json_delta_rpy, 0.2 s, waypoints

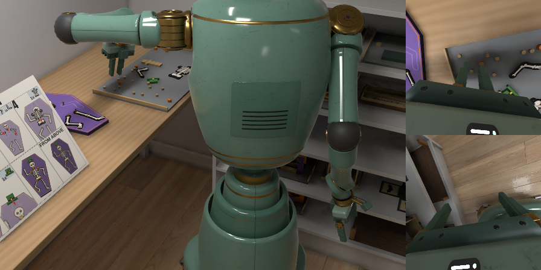R -29 -339 468, 0 -29 -96, -84 52 -16, 110. L 419 474 846, 2 23 -97, 62 -77 -17, 23. Base. Camera -1196 189 1648, 83 -2 -56, -3 -100 0

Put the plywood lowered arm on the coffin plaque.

{"right": {"position": {"x": 0.1, "y": -0.1, "z": -0.1}}, "left": {"position": {"x": 37.2, "y": -46.1, "z": 0.4}, "rotation": {"roll": 3.3, "pitch": -0.1, "yaw": -4.0}}, "base": {"forward": 0.0, "left": -0.1, "turn_left": 0.0}}
